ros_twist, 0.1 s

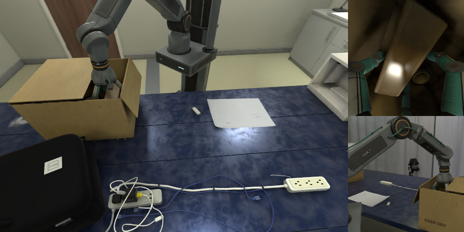R 665 97 147, 5 -7 -100, 68 -73 9, 100, tips 0 -58 147, 51 29 146, -50 29 147. Camera 900 681 615, -52 -45 -73, -65 76 -1

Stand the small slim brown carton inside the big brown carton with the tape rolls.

twist: {linear: {x: -0.006, y: -0.004, z: 0.139}, angular: {x: -0.04, y: 0.00, z: 0.05}}
gripper: {position: 0.100}
thumb: {thumb_x: 0.000, thumb_y: 0.000, thumb_z: 0.000}
index: {index_x: 0.000, index_y: 0.000, index_z: 0.000}
middle: {middle_x: 0.000, middle_y: 0.000, middle_z: 0.000}
